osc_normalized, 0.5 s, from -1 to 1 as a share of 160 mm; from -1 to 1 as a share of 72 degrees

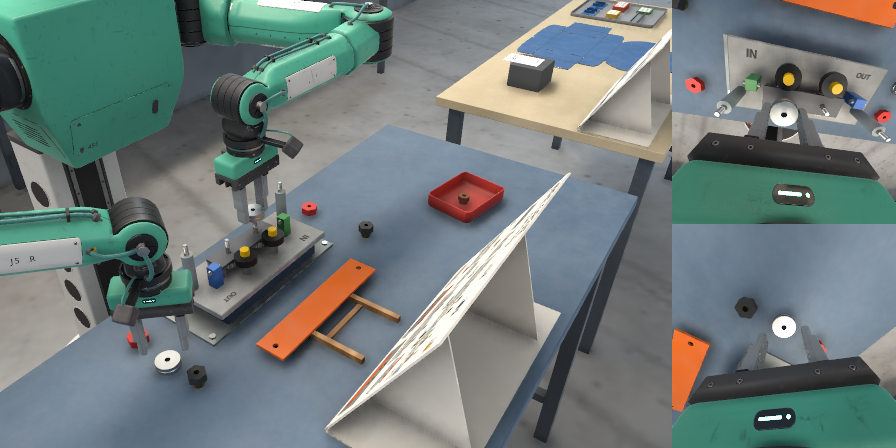R 515 -264 49, 0 0 -100, -71 -70 0, 50. L 462 2 126, 1 0 -100, 1 -100 0, 39. Base. Camera 1102 -624 713, -48 66 -57, 81 59 -1

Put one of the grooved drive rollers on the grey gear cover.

[0.001, -0.005, -0.035, 0.000, 0.000, 0.000, 0.09, 0.004, 0.002, -0.001, 0.000, 0.002, -0.005, 0.51, 0.000, 0.000, 0.000]
